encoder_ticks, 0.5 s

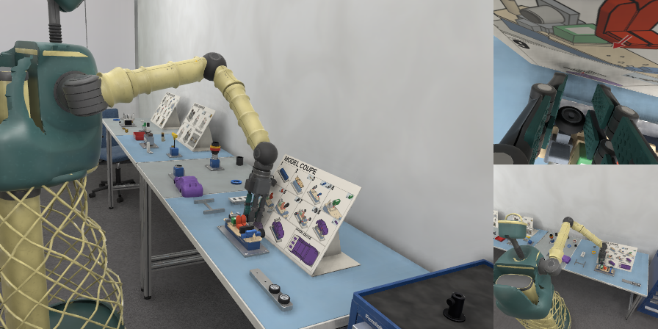R joints 105 3 -57 106 -108 55 100, 492 -658 909, -16 4 -99, -27 -96 0, 30. Torso joints 757. Base. Camera -467 -1650 1472, 65 71 -26, 74 -67 6
3241,2080,1401,3257,818,2671,3189,30,757,0,0,2048

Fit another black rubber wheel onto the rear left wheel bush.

3244,2080,1401,3267,821,2667,3179,20,757,0,0,2048
